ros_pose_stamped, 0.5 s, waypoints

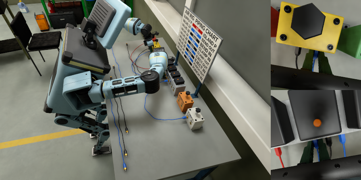R 603 -20 47, 26 0 -97, -1 -100 0, 14. L 608 301 47, 26 0 -96, -2 -100 0, 14. Base. Camera 191 -851 861, 16 66 -74, 97 -23 0
right_pose: {position: {x: 0.6034, y: -0.0196, z: 0.0472}, orientation: {x: -0.991, y: 0.005, z: -0.132, w: 0.001}}
right_gripper: {position: 0.0138}
left_pose: {position: {x: 0.6081, y: 0.3014, z: 0.0469}, orientation: {x: 0.991, y: -0.008, z: 0.133, w: 0.001}}
left_gripper: {position: 0.0138}
base: {forward: 0.0000, left: 0.0000, turn_left: 0.000}

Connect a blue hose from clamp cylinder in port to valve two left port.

right_pose: {position: {x: 0.6025, y: -0.0194, z: 0.0472}, orientation: {x: -0.991, y: 0.005, z: -0.132, w: 0.001}}
right_gripper: {position: 0.0288}
left_pose: {position: {x: 0.6055, y: 0.3030, z: 0.0469}, orientation: {x: 0.992, y: -0.004, z: 0.129, w: -0.001}}
left_gripper: {position: 0.0288}
base: {forward: -0.0005, left: 0.0000, turn_left: 0.001}
